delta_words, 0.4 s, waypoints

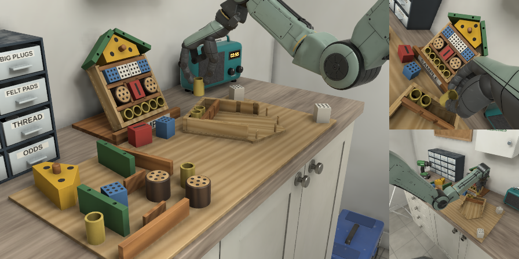R 12 329 1121, 0 100 0, -95 0 30, 21, tips 19 35 148, 31 76 150, 8 75 149, -14 52 68. Base. Camera 469, 0 40 92, 100 0 0

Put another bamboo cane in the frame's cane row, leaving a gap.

R right 31 down 24 away 44 tipaway 0 close 15t502521493i498488497m500490496r500500500
